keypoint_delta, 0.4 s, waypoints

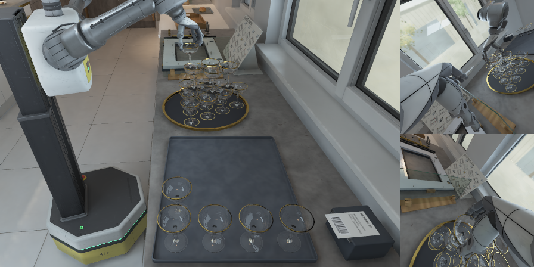R -56 423 1324, -1 100 0, 74 1 67, 80, tips 11 4 134, 25 102 137, 6 99 136, -10 98 131. L -227 319 1595, 29 95 -12, -87 31 38, 104, tips 9 10 133, 25 -112 135, 6 -113 135, -11 -113 131. Base. Camera 704, 0 58 81, 100 0 0

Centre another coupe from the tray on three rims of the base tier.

R505531497512500509489500489t495510500m500492500r500498500 L500500501i500500500m500500500 B500500500
